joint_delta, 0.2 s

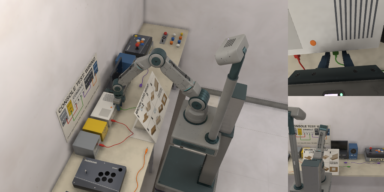R joints 5 45 15 96 -17 40 16, 603 51 61, 0 0 -100, 6 -100 0, 34. Torso joints 596. Base. Camera 28 1195 1505, 22 -66 -72, -94 -33 1

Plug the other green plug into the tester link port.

R506472508501509526493500 B500500500
